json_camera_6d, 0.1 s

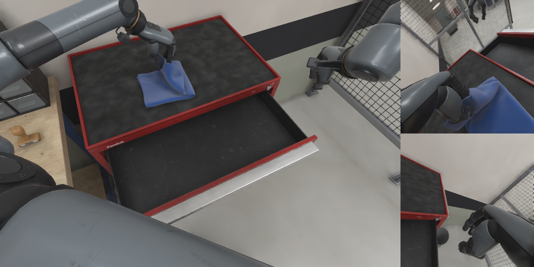R 314 -143 566, 4 42 91, 26 -88 40, 24, tips 17 26 124, 25 67 125, 6 67 124, -14 68 121. L -112 -226 675, -2 54 84, -94 29 -20, 3, tips 16 -30 124, 24 -51 125, 6 -49 125, -13 -47 121. Camera 1494, 0 -54 -84
{"right": {"position": [0.314, -0.143, 0.566], "rotation": [-0.964, -0.224, 0.142, 0.262, -0.880, 0.396], "gripper": 0.024, "thumb": [0.017, 0.026, 0.124], "index": [0.025, 0.067, 0.125], "middle": [0.006, 0.067, 0.124], "ring": [-0.014, 0.068, 0.121]}, "left": {"position": [-0.112, -0.226, 0.675], "rotation": [0.350, 0.793, -0.499, -0.937, 0.286, -0.201], "gripper": 0.003, "thumb": [0.016, -0.030, 0.124], "index": [0.024, -0.051, 0.125], "middle": [0.006, -0.049, 0.125], "ring": [-0.013, -0.047, 0.121]}}

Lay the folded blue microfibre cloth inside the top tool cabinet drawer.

{"right": {"position": [0.314, -0.143, 0.566], "rotation": [-0.964, -0.223, 0.142, 0.262, -0.880, 0.395], "gripper": 0.025, "thumb": [0.017, 0.026, 0.124], "index": [0.025, 0.067, 0.125], "middle": [0.006, 0.068, 0.125], "ring": [-0.015, 0.068, 0.121]}, "left": {"position": [-0.132, -0.207, 0.690], "rotation": [0.350, 0.791, -0.502, -0.937, 0.291, -0.194], "gripper": 0.000, "thumb": [0.019, -0.048, 0.118], "index": [0.023, -0.041, 0.121], "middle": [0.006, -0.043, 0.122], "ring": [-0.013, -0.048, 0.121]}}
